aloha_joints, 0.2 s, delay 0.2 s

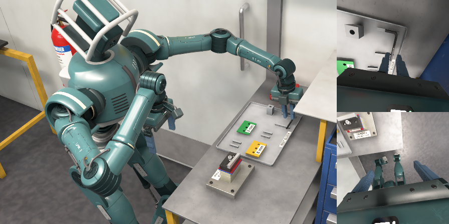R joints 89 36 -60 123 -74 115 -90, 329 -127 258, 0 0 -100, 0 -100 0, 110. L joints 80 48 -86 66 -97 77 105, 587 366 56, 13 -1 -99, 99 -7 13, 19. Torso joints 414. Base. Camera 936 -938 1117, -46 65 -60, 86 49 -12
[1.399, 0.834, -1.498, 1.159, -1.685, 1.344, 1.826, 0.17, 1.552, 0.629, -1.046, 2.146, -1.287, 2.003, -1.564, 1.00, 0.414, 0.000, 0.000, 0.000]

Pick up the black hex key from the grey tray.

[1.396, 0.828, -1.497, 1.139, -1.691, 1.336, 1.831, 0.17, 1.553, 0.628, -1.046, 2.146, -1.286, 2.003, -1.564, 1.00, 0.414, 0.000, 0.000, 0.000]
